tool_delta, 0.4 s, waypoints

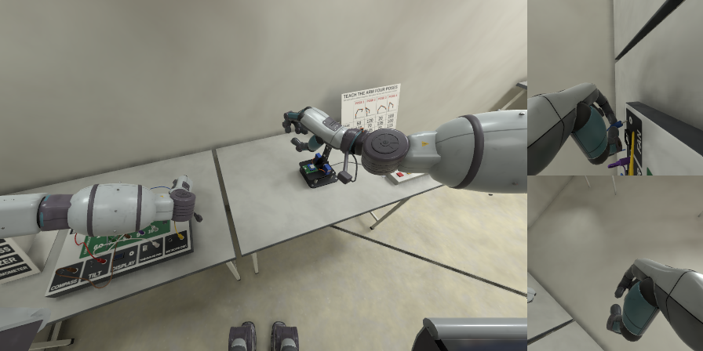R 82 347 441, -49 71 51, -50 -71 50, 6, tips 24 39 133, 26 77 135, 9 54 93. L -413 664 449, -79 59 19, -20 6 -98, 0, tips 24 -44 133, 28 -69 135, 9 -56 78. Base. Head 0 51. Camera 741, 0 78 63, 100 0 0

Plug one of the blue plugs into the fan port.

R500500500500500500501t500500500i500500500m500500500 L506501504t502491496i501509496m500500500 B500500500 E500499
